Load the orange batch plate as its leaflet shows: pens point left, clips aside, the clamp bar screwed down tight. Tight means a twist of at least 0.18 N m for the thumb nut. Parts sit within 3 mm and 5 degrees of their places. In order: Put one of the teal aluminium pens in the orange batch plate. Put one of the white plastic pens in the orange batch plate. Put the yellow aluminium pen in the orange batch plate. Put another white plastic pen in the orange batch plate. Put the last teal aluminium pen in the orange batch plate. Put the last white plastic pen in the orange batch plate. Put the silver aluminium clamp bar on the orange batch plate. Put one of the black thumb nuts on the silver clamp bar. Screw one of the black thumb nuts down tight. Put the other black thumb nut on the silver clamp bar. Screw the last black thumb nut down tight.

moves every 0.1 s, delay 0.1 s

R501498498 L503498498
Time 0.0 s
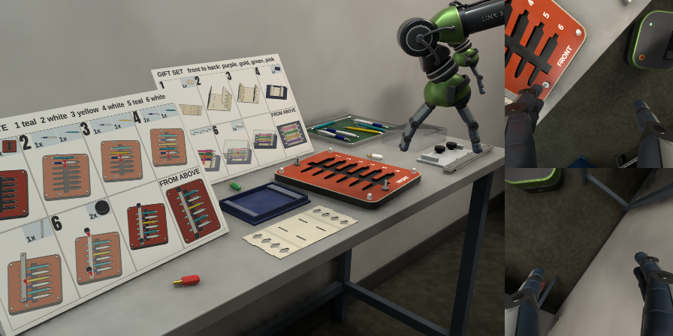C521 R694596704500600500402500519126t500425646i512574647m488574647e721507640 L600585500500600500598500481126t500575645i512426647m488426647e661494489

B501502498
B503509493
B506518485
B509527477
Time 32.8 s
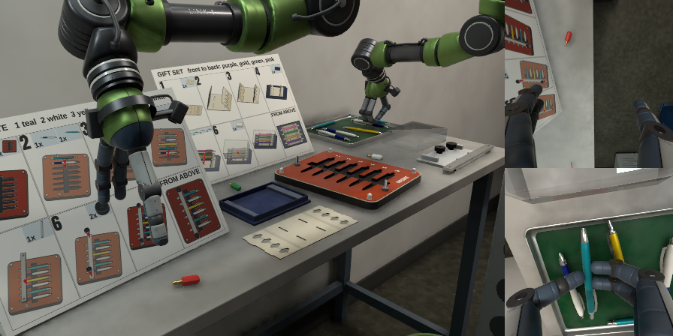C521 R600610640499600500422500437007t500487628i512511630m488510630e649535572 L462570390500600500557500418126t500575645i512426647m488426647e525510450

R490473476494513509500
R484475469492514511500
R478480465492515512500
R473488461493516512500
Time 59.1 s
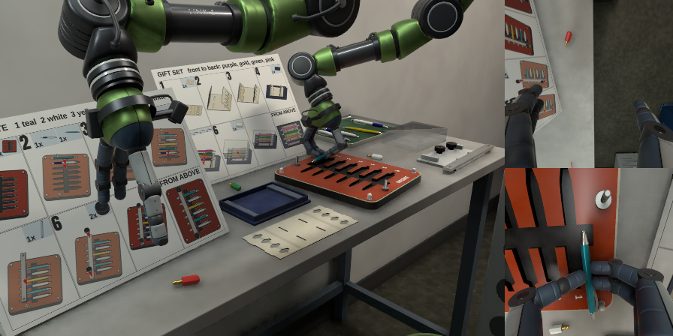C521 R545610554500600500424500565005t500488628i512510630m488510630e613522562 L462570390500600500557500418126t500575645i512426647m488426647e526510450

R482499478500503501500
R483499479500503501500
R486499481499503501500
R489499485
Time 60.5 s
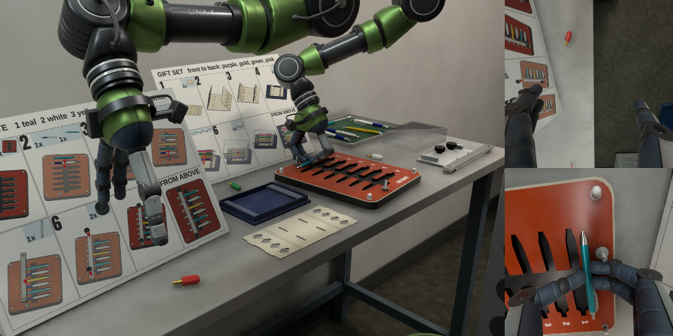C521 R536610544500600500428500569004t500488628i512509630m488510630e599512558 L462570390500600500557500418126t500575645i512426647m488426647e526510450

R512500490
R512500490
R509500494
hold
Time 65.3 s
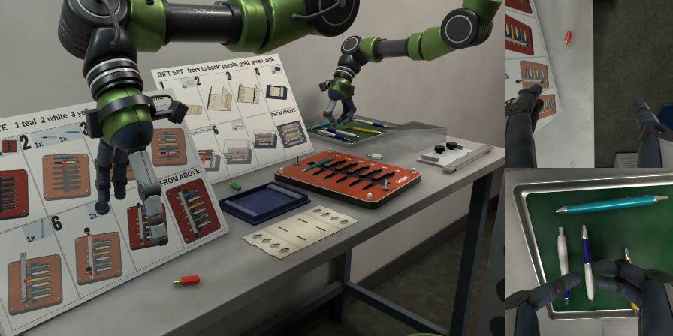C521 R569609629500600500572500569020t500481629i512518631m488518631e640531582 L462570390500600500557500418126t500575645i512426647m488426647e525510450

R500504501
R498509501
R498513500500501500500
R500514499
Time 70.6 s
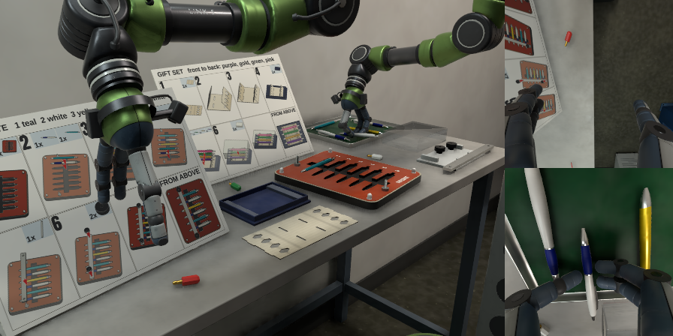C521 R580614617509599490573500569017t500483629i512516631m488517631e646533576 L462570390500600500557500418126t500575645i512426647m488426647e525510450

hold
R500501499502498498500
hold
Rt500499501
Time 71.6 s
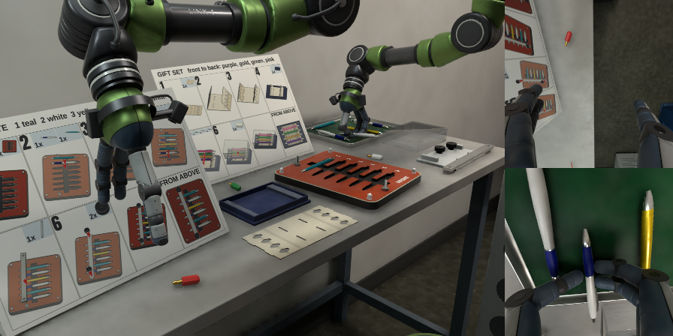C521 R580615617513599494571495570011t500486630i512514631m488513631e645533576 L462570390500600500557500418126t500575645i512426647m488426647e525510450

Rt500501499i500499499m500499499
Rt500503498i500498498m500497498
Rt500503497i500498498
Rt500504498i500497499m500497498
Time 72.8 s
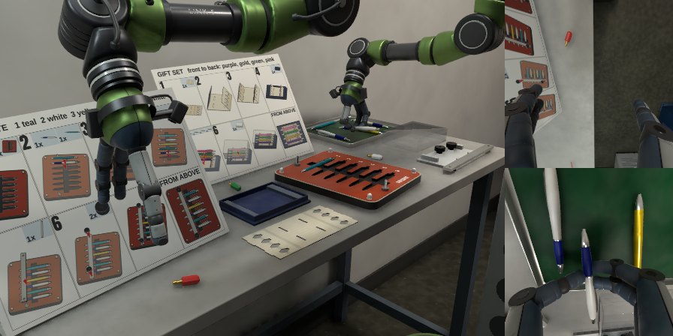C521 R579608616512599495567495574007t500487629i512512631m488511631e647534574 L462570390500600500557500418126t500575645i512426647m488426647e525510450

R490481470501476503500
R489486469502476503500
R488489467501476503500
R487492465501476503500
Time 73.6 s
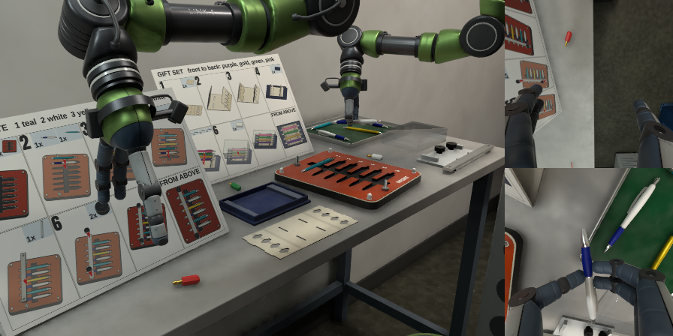C521 R571600596507600504523494597007t500487629i512512631m488511631e646535568 L462570390500600500557500418126t500575645i512426647m488426647e525510450

R482501453501476502500
R480501450501476502500
R479500448501476502500
R480500447501476502500
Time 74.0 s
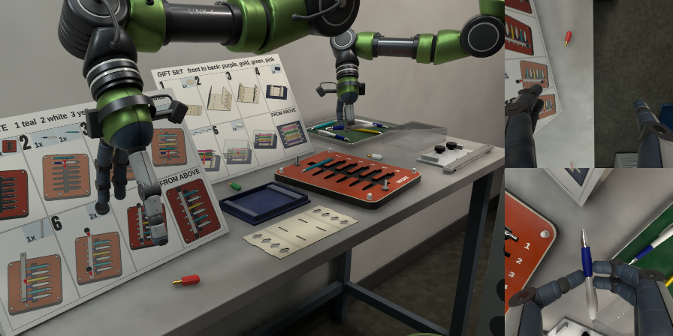C521 R565600582503600507497493600007t500487629i512512631m488511631e644534566 L462570390500600500557500418126t500575645i512426647m488426647e525510450

R481500447501475502500
R483500448500475502500
R484500449500476502500
R484501449500476502500
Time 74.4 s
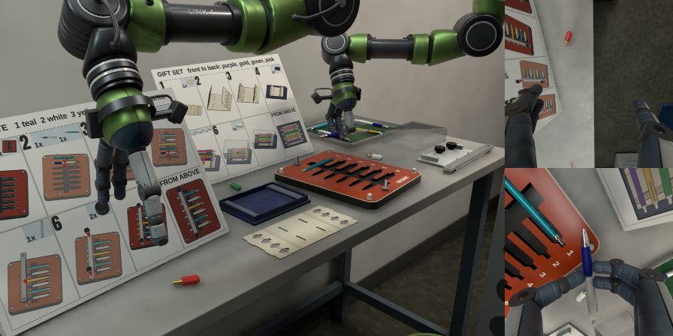C521 R558600566499600509471491595007t500487629i512512631m488511631e639533563 L462570390500600500557500418126t500575645i512426647m488426647e525510450

R484502449501476502500
R483504449500476502500
R482511452500476502500
R480518455500477501500
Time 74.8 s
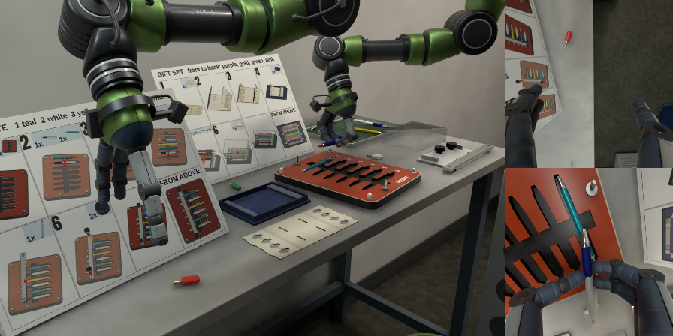C521 R553601550495599509448489585007t500487629i512512631m488511631e632531559 L462570390500600500557500418126t500575645i512426647m488426647e525510450

R482521463500480501500
R485519472500484501500
R492513483499489500500
R497506491
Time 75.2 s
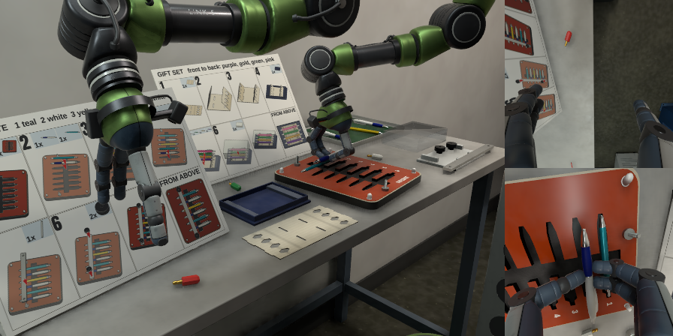C521 R546607538492599508430489571007t500487629i512512631m488511631e622527555 L462570390500600500557500418126t500575645i512426647m488426647e526510450

hold
Ri500497498m500497499
hold
hold
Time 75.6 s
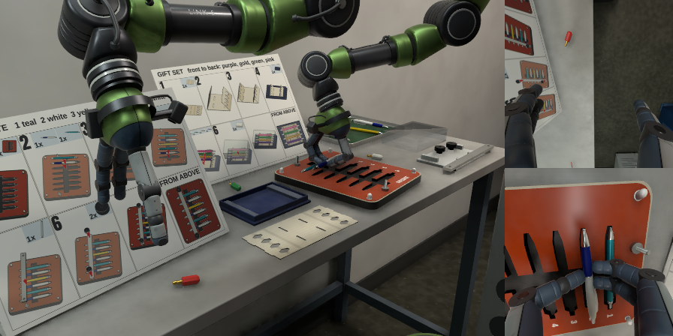C521 R545609535492599507426489567007t500487629i512512631m488511631e619526554 L462570390500600500557500418126t500575645i512426647m488426647e526510450

R502502501499501501500
R502505502498501502500
R503506502
R503505501
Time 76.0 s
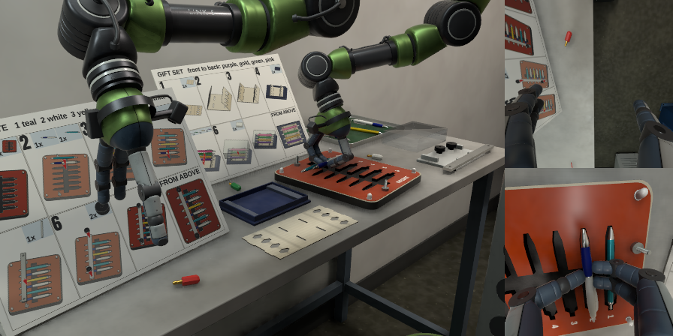C521 R545609536491599506427489567007t500487629i512512630m488511631e620526554 L462570390500600500557500418126t500575645i512426647m488426647e526510450

R502503500
hold
hold
hold
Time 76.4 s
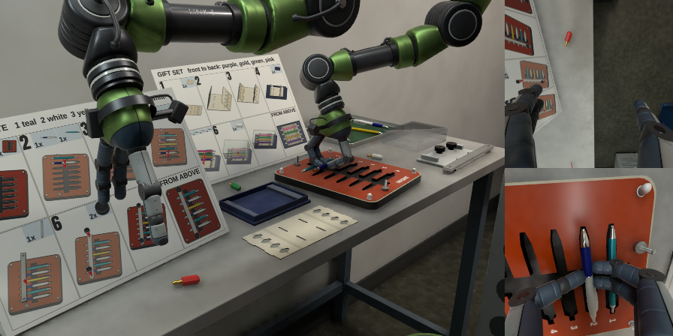C521 R546611536490599505427489568007t500488629i512512631m488511631e620526554 L462570390500600500557500418126t500575645i512426647m488426647e526510450

Rt500502500
Rt500501500i500499500m500499500
Rt500499500i500501500m500501500
Rt500498500i500502500m500502500
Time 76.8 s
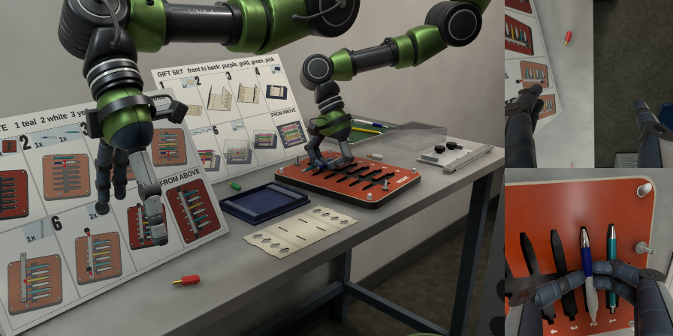C521 R546611536490599505427489568007t500488629i512512631m488512631e620526554 L462570390500600500557500418126t500575645i512426647m488426647e526510450

Rt500496500i500503500m500503500
Rt500495500i500504499m500504499
Rt500495501i500503500
Rt500495501i500502500
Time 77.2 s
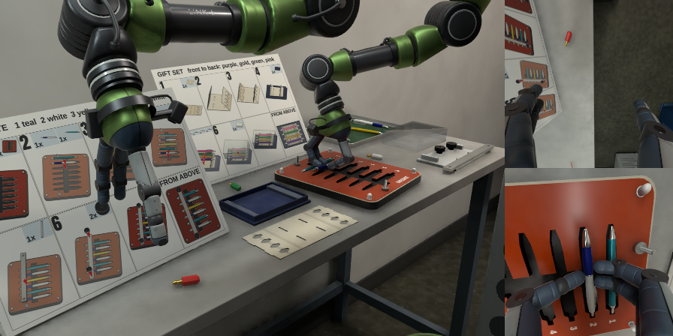C521 R545611536490599505427489568012t500486628i512515631m488515632e620526554 L462570390500600500557500418126t500575645i512426647m488426647e525510450

Rm500501500
hold
Rt500497502
Rt500497502
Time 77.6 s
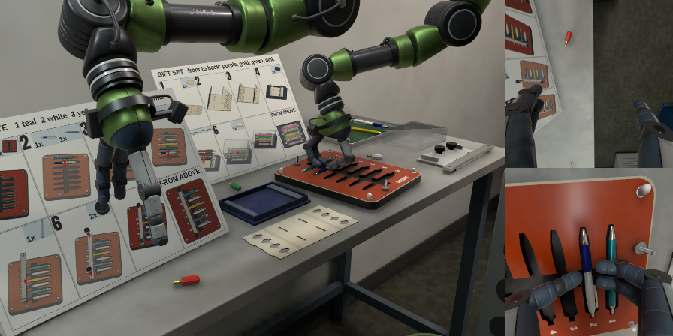C521 R545611536490599505427489568017t500483628i512517631m488517631e620526554 L462570390500600500557500418126t500575645i512426647m488426647e526510450

hold
hold
Rt500497502
hold
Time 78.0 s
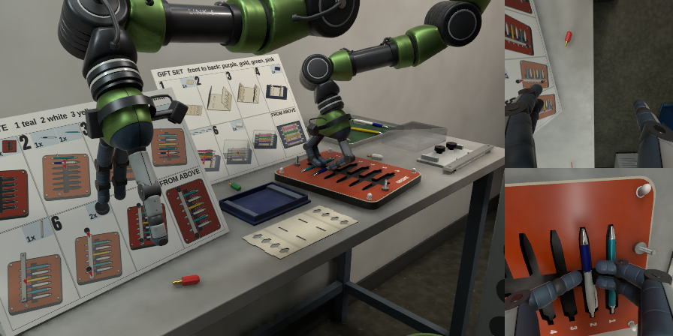C521 R545611536490599505427489568017t500483628i512517631m488517631e620526554 L462570390500600500557500418126t500575645i512426647m488426647e526510450

hold
Rt500496503
hold
hold
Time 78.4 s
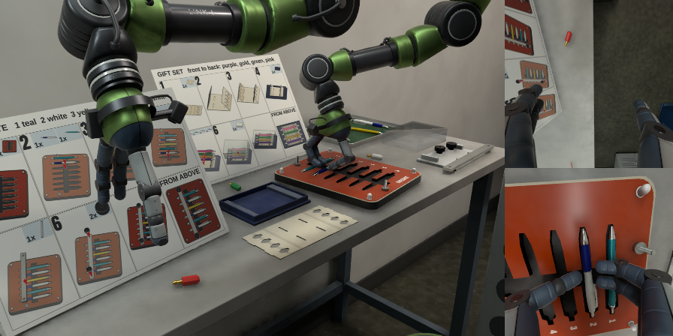C521 R545611536490599505427489568017t500483628i512517631m488517631e620526554 L462570390500600500557500418126t500575645i512426647m488426647e526510450

hold
hold
hold
hold
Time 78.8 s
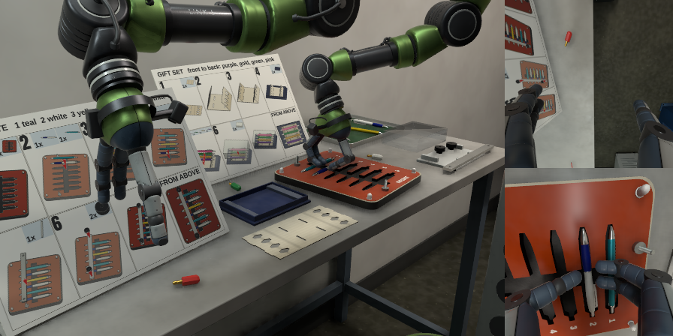C521 R545610536490599505427490568017t500482629i512517631m488517631e620526554 L462570390500600500557500418126t500575645i512426647m488426647e526510450

hold
hold
hold
hold
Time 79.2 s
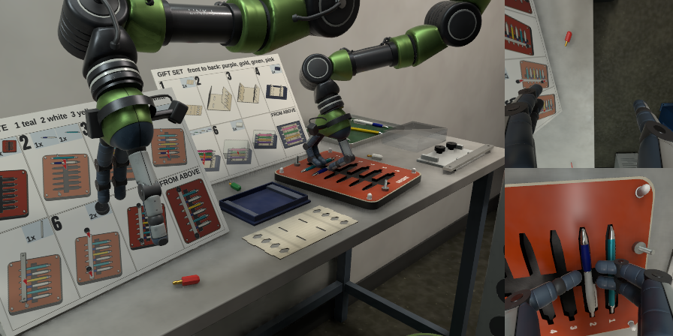C521 R545610536490599505427490568017t500482629i512517631m488517631e620526554 L462570390500600500557500418126t500575645i512426647m488426647e526510450

hold
R503498500
R503493500
R504484500500501500500
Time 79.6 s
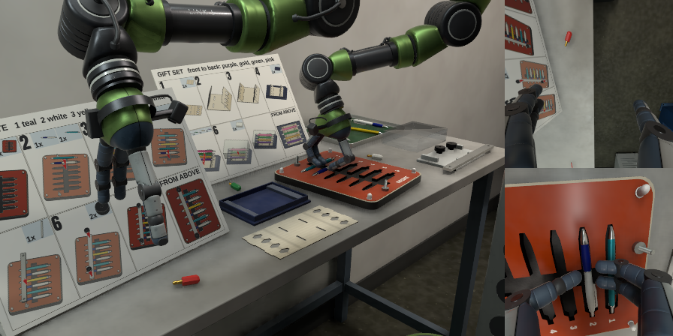C521 R545610536490599505427490568018t500482629i512517631m488517631e620526554 L462570390500600500557500418126t500575645i512426647m488426647e526510450

R504475503500503500500t500499501m500501500
R507472514499509499500t500502499
R510474527498516497500
R512481538496521496500
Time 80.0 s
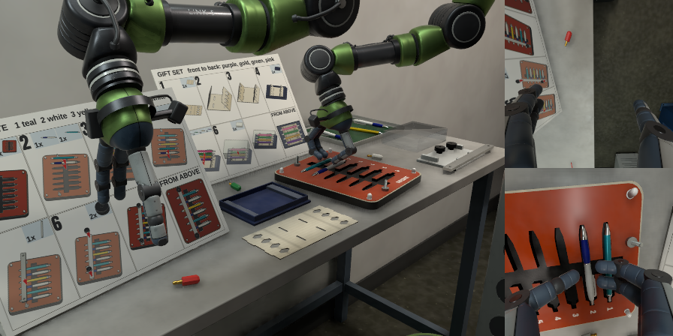C521 R546605537491599505429490570020t500480631i512517631m488517631e623528555 L462570389500600500557500418126t500575645i512426647m488426647e526510450

R513487546496523495500t500501499
R514493550496524495500
R516496552496524496500
R517497555497525496500
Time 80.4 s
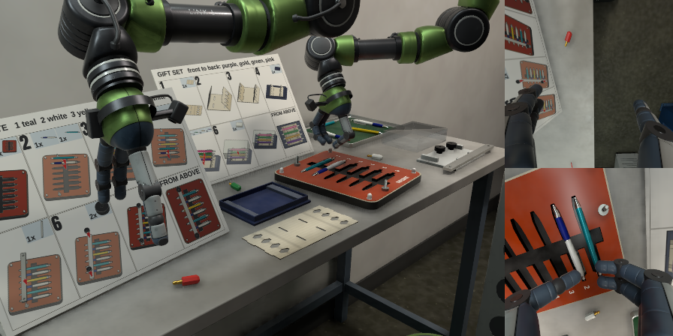C521 R550600550496600503447496585019t500481630i512517631m488517631e628530560 L462570390500600500557500418126t500575645i512426647m488426647e526510450

R519497558498525497500
R520497560499525497500m500499500
R522498560500525498500
R523498559500525498500
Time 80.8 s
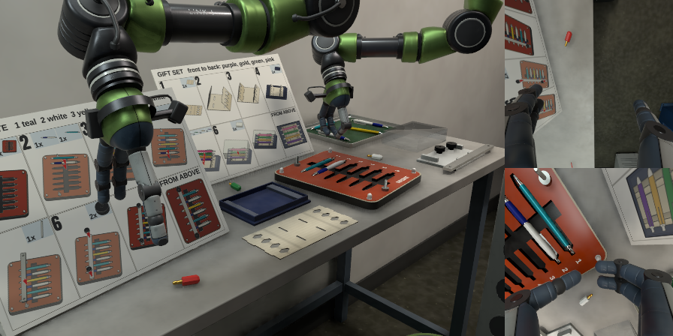C521 R555599567500600500471501596019t500482629i512517631m488517631e634532566 L462570390500600500557500418126t500575645i512426647m488426647e525510450

R524498558500525499500
R525499558500525499500
R525499558501525500500
R526499560501525500500
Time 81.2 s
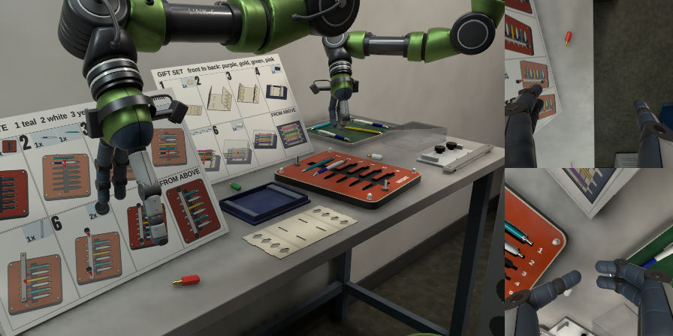C521 R562598585502600498498502600018t500482629i512517631m488517631e640533569 L462570390500600500557500418126t500575645i512426647m488426647e525510450

R529499562502525501500
R531500564502525501500
R533501565502524502500
R533504565502523502500
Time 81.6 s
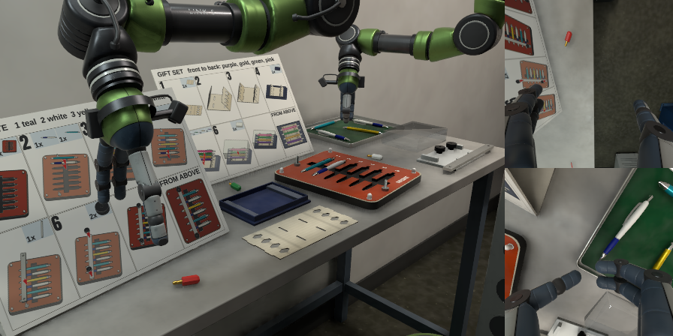C521 R571598604501600499525501597018t500482629i512517631m488517631e644534572 L462570390500600500557500418126t500575645i512426647m488426647e525510450

R534507564502521501500
R535512561501519500500
R535516557501518500500
R528520544500513499500
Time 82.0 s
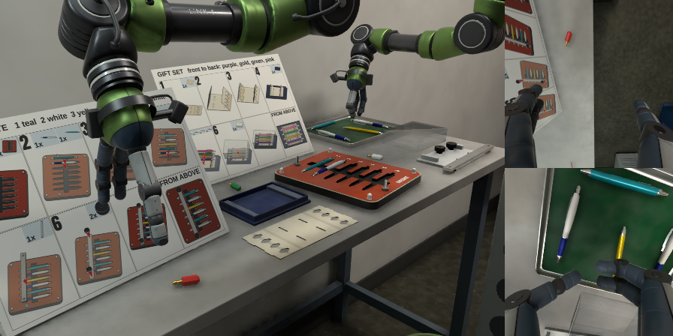C521 R581600624499600500547501588018t500482629i512517631m488517631e647533576 L462570390500600500557500418126t500575645i512426647m488426647e525510450

R518523529500509499500
R509518515
R504511506
hold
